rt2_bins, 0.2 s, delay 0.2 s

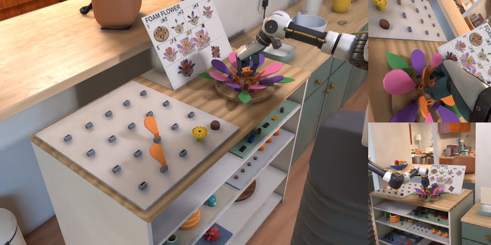R 464 -515 85, -2 -10 -99, 92 39 -6, 4, tips 15 33 124, 16 58 125, 7 45 63, -10 42 56, -22 42 51. Base. Camera 136 701 774, 35 -72 -59, -90 -43 -2

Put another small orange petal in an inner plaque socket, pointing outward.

0 128 128 128 128 128 128 255 128 128 128 128 128 128 128 128 128 128 128 128 128 128 128 128 128 128
